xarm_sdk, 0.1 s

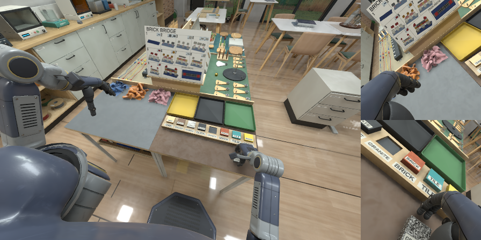R 426 -215 22, 0 0 -100, 100 2 0, 67, tips 15 6 124, 24 87 125, 7 88 126, -10 40 66, -21 39 60. L 367 410 318, 0 0 -100, -100 0 0, 96, tips 15 12 123, 21 -106 124, 4 -106 125, -13 -107 122, -28 -104 102. Base. Head 15 51. Camera 105 21 649, 60 16 -78, 26 -97 0
right.set_servo_cartesian([426.3, -214.5, 22.0, -179.8, 0.1, 91.3])
right.set_gripper_position(590)
right.move_thumb(15.0, 5.9, 124.4)
right.move_index(23.9, 87.0, 125.3)
right.move_middle(6.6, 87.9, 125.6)
right.move_ring(-9.9, 39.9, 66.1)
right.move_little(-21.3, 38.7, 59.7)
left.set_servo_cartesian([366.8, 409.5, 318.5, 179.8, -0.2, -90.0])
left.set_gripper_position(850)
left.move_thumb(15.0, 12.0, 123.1)
left.move_index(21.1, -105.7, 124.2)
left.move_middle(4.0, -106.2, 125.3)
left.move_ring(-12.6, -106.9, 121.5)
left.move_little(-28.2, -104.4, 102.2)
base.move(0.0, 0.0, 0.0)
head.move(15.2, 51.2)

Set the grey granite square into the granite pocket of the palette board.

right.set_servo_cartesian([426.1, -214.5, 22.0, -179.8, 0.1, 91.2])
right.set_gripper_position(550)
right.move_thumb(15.0, 9.9, 124.4)
right.move_index(23.9, 82.5, 125.3)
right.move_middle(6.6, 83.8, 125.6)
right.move_ring(-10.1, 40.0, 65.6)
right.move_little(-20.9, 38.8, 59.0)
left.set_servo_cartesian([366.8, 409.7, 318.4, 179.9, -0.1, -89.9])
